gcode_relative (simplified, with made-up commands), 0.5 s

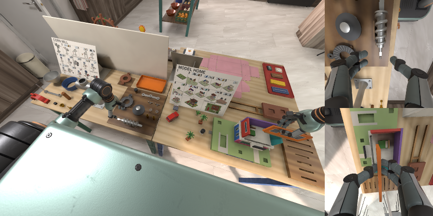R 464 -460 254, 7 0 -100, 100 0 7, 2, tips 0 -9 145, 12 10 146, -12 10 147. L 368 395 123, 0 0 -100, -100 4 0, 50, tips 0 34 145, 12 -33 147, -12 -33 147. Base. Camera 114 24 768, 49 15 -86, 30 -96 0

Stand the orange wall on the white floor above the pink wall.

T1 G91 G1 X1.7 Y-2.6 Z-1.9 A0.1 B0.1 C0.0 S0.3
T2 G91 G1 X1.5 Y-2.3 Z0.4 A0.1 B0.1 C0.0 S50.8
M100 (base) -5.8 9.7 0.1
